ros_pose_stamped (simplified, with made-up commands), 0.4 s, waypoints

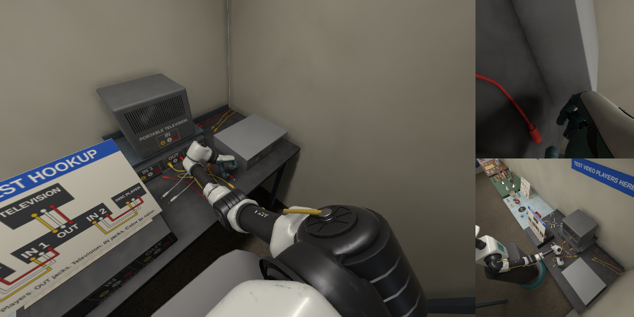R 466 -345 34, -57 -9 -82, 15 -99 0, 19, tips 17 24 106, 17 72 108, 6 44 74, -10 40 66, -21 39 60. Base. Head -38 45. Camera 68 -53 670, 53 -43 -73, -62 -79 1
pose: {position: {x: 0.4658, y: -0.3452, z: 0.0342}, orientation: {x: 0.950, y: 0.072, z: -0.302, w: 0.023}}
gripper: {position: 0.0189}
thumb: {thumb_x: 0.0167, thumb_y: 0.0239, thumb_z: 0.1063}
index: {index_x: 0.0167, index_y: 0.0716, index_z: 0.1075}
middle: {middle_x: 0.0064, middle_y: 0.0438, middle_z: 0.0744}
ring: {ring_x: -0.0101, ring_y: 0.0402, ring_z: 0.0657}
little: {little_x: -0.0211, little_y: 0.0388, little_z: 0.0595}
base: {forward: 0.0000, left: 0.0000, turn_left: 0.000}
head: {pan: -0.667, tilt: 0.790}

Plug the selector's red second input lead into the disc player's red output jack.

pose: {position: {x: 0.4668, y: -0.3461, z: 0.0273}, orientation: {x: 0.951, y: 0.072, z: -0.301, w: 0.024}}
gripper: {position: 0.0159}
thumb: {thumb_x: 0.0167, thumb_y: 0.0237, thumb_z: 0.1064}
index: {index_x: 0.0173, index_y: 0.0648, index_z: 0.1066}
middle: {middle_x: 0.0065, middle_y: 0.0439, middle_z: 0.0738}
ring: {ring_x: -0.0102, ring_y: 0.0394, ring_z: 0.0653}
little: {little_x: -0.0211, little_y: 0.0390, little_z: 0.0588}
base: {forward: 0.0002, left: 0.0001, turn_left: 0.000}
